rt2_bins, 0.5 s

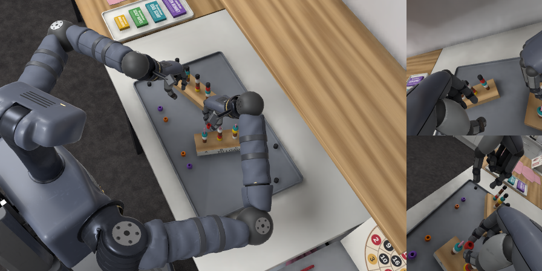R 513 -39 150, -19 6 -98, 17 99 3, 4, tips 15 32 124, 16 58 126, 6 44 68, -10 41 61, -22 40 55. L 505 91 198, 4 -18 -98, -98 -18 -1, 14, tips 15 -26 124, 15 -68 126, 7 -43 74, -10 -40 66, -22 -39 59. Camera -8 -575 1301, 35 38 -85, 73 -68 -1

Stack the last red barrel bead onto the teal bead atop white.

0 130 137 129 129 127 128 255 128 128 128 128 128 128 128 128 128 128 128 128 128 128 128 128 128 128 128 128 128 219 128 128 128 128 128 128 128 128 128 128 128 128 128 128 128
